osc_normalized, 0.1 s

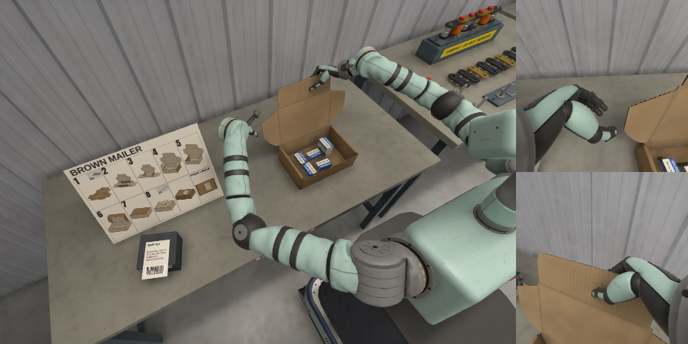R 683 -19 277, 1 67 -74, 100 1 3, 0, tips 13 35 104, 17 45 106, 1 43 104. L 656 231 190, -1 -68 -73, -93 -26 25, 31, tips 13 -18 104, 18 -61 105, 3 -61 105. Base. Camera 60 495 896, 51 -24 -83, -45 -89 -2

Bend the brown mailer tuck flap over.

[-0.013, -0.002, 0.002, 0.006, -0.123, 0.000, 1.00, 0.000, 0.000, 0.000, 0.000, 0.000, 0.000, 0.000, 0.000, 0.000, 0.000, 0.000, 0.000, 0.000, 0.000, 0.000, 0.23, 0.000, 0.000, 0.000, 0.000, 0.000, 0.000, 0.000, 0.000, 0.000, 0.000, 0.000, 0.000]
